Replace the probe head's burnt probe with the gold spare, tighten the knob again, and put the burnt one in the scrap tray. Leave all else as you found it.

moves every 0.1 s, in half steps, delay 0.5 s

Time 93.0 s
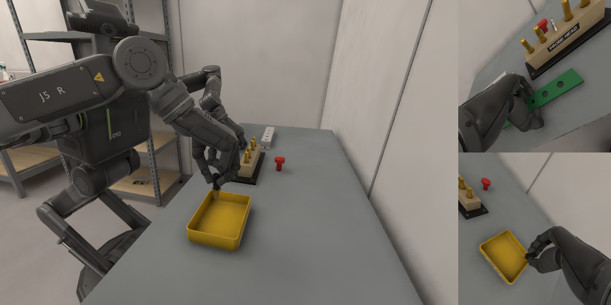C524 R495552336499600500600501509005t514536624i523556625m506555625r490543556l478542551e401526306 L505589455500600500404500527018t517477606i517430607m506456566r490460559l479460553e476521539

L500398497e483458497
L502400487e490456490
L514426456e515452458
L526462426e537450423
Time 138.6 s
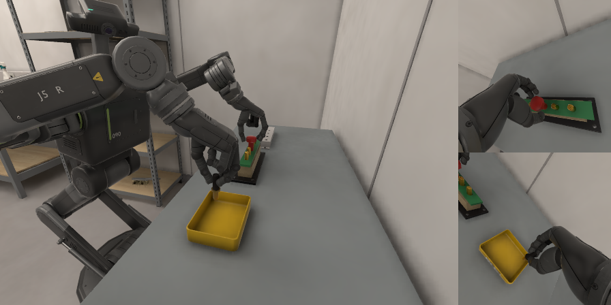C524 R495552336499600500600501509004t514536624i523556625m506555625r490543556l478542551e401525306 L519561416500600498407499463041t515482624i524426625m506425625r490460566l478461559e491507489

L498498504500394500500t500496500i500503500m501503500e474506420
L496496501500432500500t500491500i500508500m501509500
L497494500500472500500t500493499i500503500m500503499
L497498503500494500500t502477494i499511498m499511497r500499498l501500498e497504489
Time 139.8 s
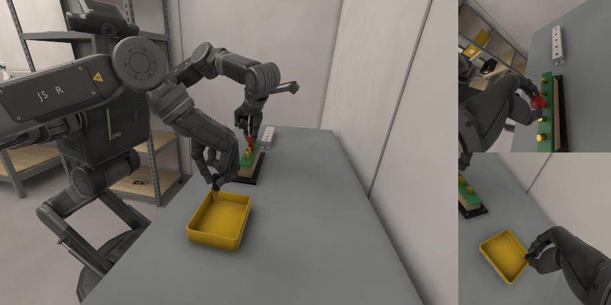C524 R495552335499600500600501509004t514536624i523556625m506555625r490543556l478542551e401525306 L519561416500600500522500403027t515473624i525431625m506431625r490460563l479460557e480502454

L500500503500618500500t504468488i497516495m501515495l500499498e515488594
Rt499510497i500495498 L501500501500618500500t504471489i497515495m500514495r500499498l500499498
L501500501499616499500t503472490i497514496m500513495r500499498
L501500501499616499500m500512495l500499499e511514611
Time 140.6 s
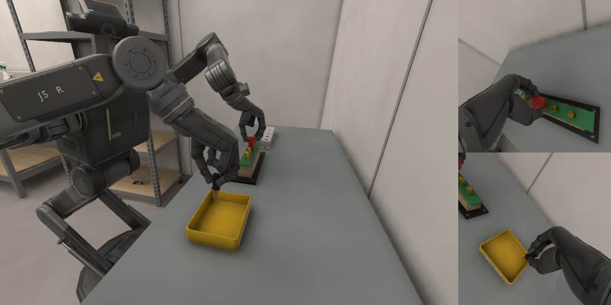C524 R495552336499600500600501509004t514536624i523555625m506555625r490543556l478542551e401526306 L519561416499600500408499461028t515475624i524432625m506432625r490459557l478459552e482492480

L500500500500598500500t504465486i498518494m500516493
L500500500499592499500m500516494
L499500499497590500500e526582519
L499498499497590500500t503464486e533600499
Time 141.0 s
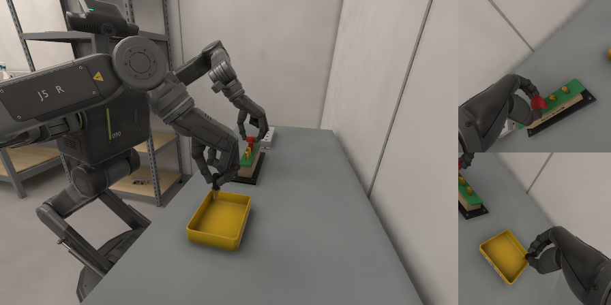C524 R495552336499600500600501509004t514536624i524555624m506555625r490543556l478542551e401525306 L519561416500600500408500539028t515474624i523431625m506432625r490457556l478458551e484497501

L499498499500600500500e537612473
L497500500500606500500t503465486i498517495
L497500500499612501500
Rt501510497 L497500500499614501500t502471490i498514496m500513495
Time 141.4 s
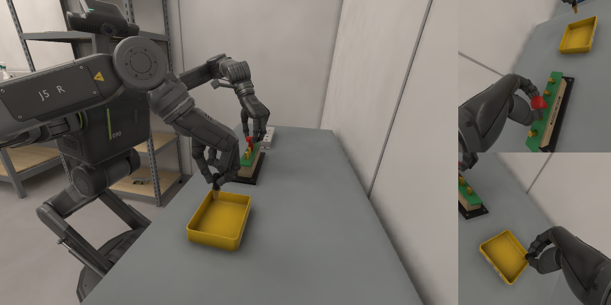C524 R495552336499600500600501509004t514536624i524555624m506555625r490543556l478542551e401525306 L519561416500600500451500587027t515475624i523432625m506432625r490457556l478458551e487508513

L497500500499584501500t501487497i499506498m500506498
L497498500501538501500t500501500i499500500m499500500
Lt499501500i500499500m500499500
Lt499501500i500499500m500498500
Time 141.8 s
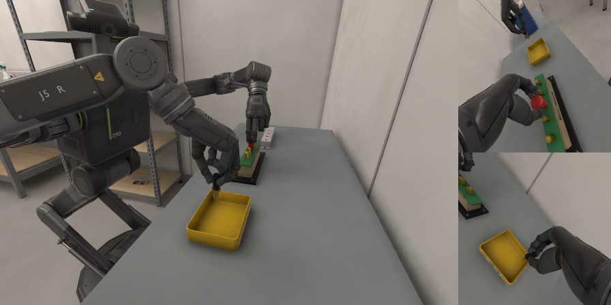C524 R495552336499600500600501509004t514536624i524555624m506555625r490543556l478542551e401525306 L519561416501600500517500599027t515475624i524432625m506432625r490457556l478458551e493527510

Lt499501500i500498500m501498500
Lt499504500i500496500m500496500
Lt499506500i500494500m500495500r500501502l500500503
Lt499504500i500497500r500502506l500501503
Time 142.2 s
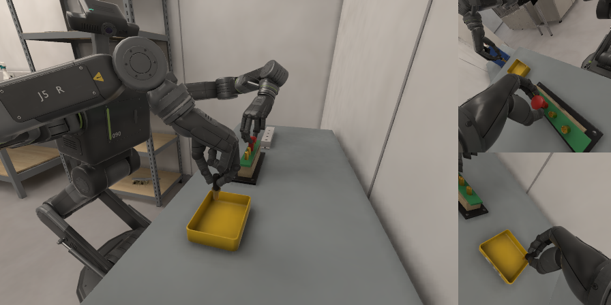C524 R495552336499600500600501509004t514536624i524555624m506555625r490543556l478542551e401525306 L519561416500600499558501581031t517476624i524430625m506431625r490457556l478458551e496531497

L497498503500484500500t500501500r500502504l501502506
L497498503500442500500r500502506l501501503
L498498504500406500500t500499500r500501505e484484579
L498498504499392501500l500500502
L497498503497394500500
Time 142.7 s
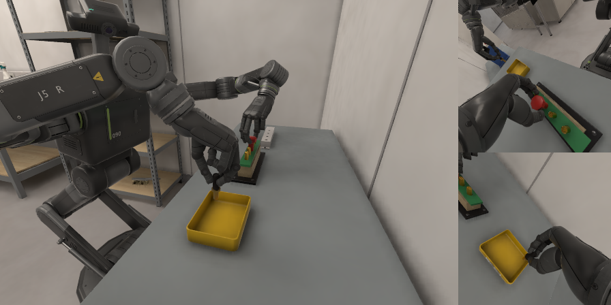C524 R495552336499600500600501509004t514536624i524555624m506555625r490543556l478542551e400525306 L519561416500600500558500581039t515481624i524426625m506427625r490457556l478458552e496531496

L497498500499398499500r500500501e481458541
L497496500499402499500l500500501
L497496500499402501500
L499496501499400501500
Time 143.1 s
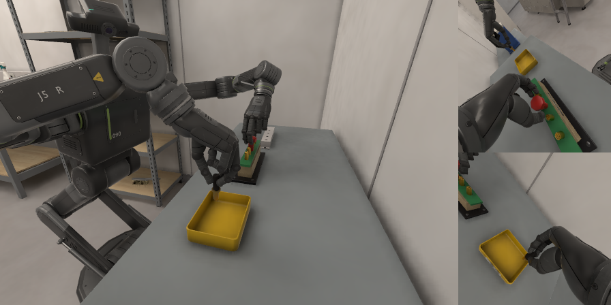C524 R495552336499600500600501509004t514536624i524555624m506555625r490543556l478542551e400525306 L519561416500600501529499596042t515482624i524425625m506425625r490460563l479460556e495530505

L499498501500396500500e500452456
L499498499500390500500l501501501
L499496499500386500500
L499498499500382500500e504460400
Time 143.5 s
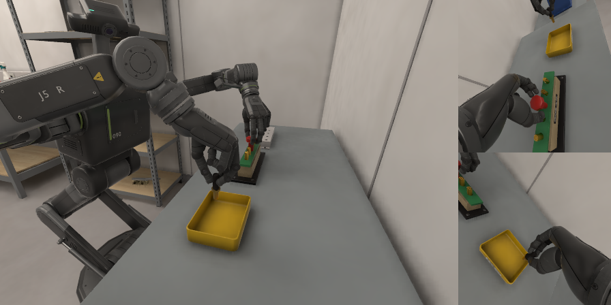C524 R495552336499600500600501509004t514536624i524555624m506555625r490543556l478542551e401526306 L519561416500600500460500592041t515481624i524425625m506425625r490460565l478460558e491522514

L499498501501382501500
L499496501503382500500e494472387
L497500503503384503500e479458385
L497498503501384501500e463446383
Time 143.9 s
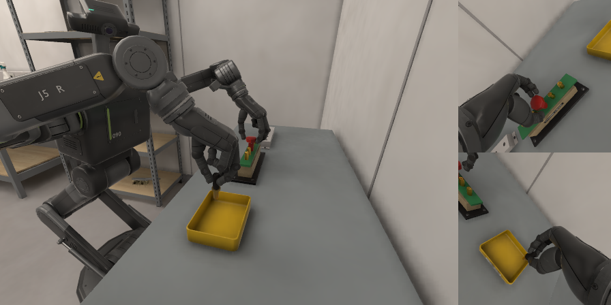C524 R495552336500600500600500509004t514536624i524555624m506555625r490543556l478542551e401525306 L519561416499600499410500545041t515481624i524425625m506425625r490460566l478460559e490513507

L497494503501382501500e467470393
L497496503501382501500e478502405
L497500503501384501500e485520412
L498500504501386501500e479516417
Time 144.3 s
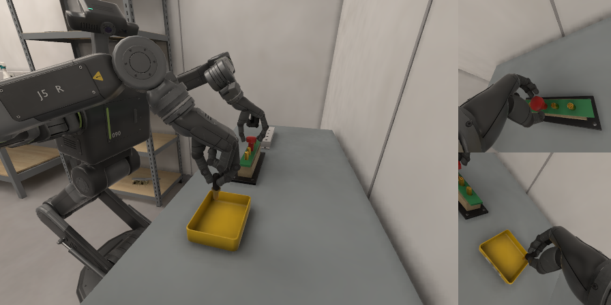C524 R495552336499600500600501509004t514536624i524555624m506555625r490543556l478542551e400525306 L519561416500600498406499467041t515481624i524425625m506425625r490460566l479461560e491507488

L499498501500406500500t500495500i500505500m500505500e475508430
L497496500500446500500t500489500i500511500m500511500
Rt502510497 L497496500500480500500t500488500i500512500m500512500
L498498504500496500500t500495500i500506500m500505500
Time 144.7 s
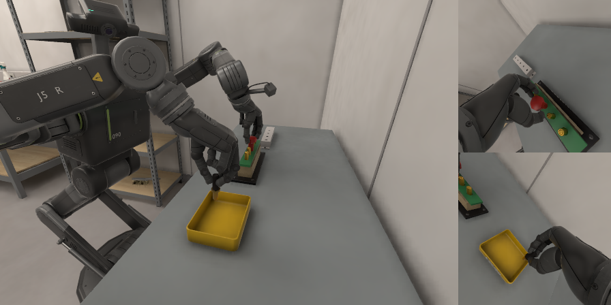C524 R495552335499600500600501509004t514536624i524555624m506555625r490543556l478542551e401526306 L519561416499600499458499409041t515481624i524425625m506425625r490460566l479461560e485501467

Lt501483495i498508497m500508496r500500499l500500499
L499500501500498500500t504463484i497517493m499516491r500500497l500500497e494500494
Lt507450472i496524490m499523487
L497498503500498500500t507452473r500500497l501500497
